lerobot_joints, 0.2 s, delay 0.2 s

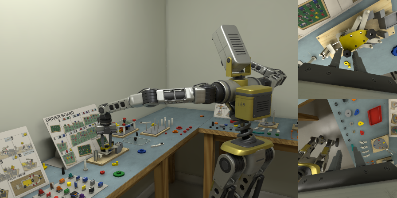R joints 99 75 -70 112 -76 115 18, 353 -352 321, 0 0 -100, 38 -92 0, 33. L joints 92 72 -117 44 -71 72 139, 389 660 86, 1 1 -100, -18 -98 -1, 31. Torso joints 447. Base. Camera -1015 1187 629, 85 -49 -19, -50 -86 -2
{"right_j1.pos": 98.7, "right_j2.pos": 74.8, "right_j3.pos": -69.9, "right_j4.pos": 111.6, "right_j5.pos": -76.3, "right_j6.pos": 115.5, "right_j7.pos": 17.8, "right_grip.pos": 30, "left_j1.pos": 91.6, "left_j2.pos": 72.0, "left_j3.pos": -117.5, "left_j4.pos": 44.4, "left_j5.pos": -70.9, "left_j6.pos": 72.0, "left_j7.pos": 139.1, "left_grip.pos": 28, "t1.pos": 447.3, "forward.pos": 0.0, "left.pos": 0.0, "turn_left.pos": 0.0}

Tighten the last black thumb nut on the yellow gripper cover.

{"right_j1.pos": 98.7, "right_j2.pos": 74.9, "right_j3.pos": -69.9, "right_j4.pos": 111.6, "right_j5.pos": -76.3, "right_j6.pos": 115.4, "right_j7.pos": 17.7, "right_grip.pos": 30, "left_j1.pos": 91.5, "left_j2.pos": 71.9, "left_j3.pos": -117.2, "left_j4.pos": 44.2, "left_j5.pos": -70.9, "left_j6.pos": 72.0, "left_j7.pos": 137.0, "left_grip.pos": 0, "t1.pos": 447.3, "forward.pos": 0.0, "left.pos": 0.0, "turn_left.pos": 0.0}
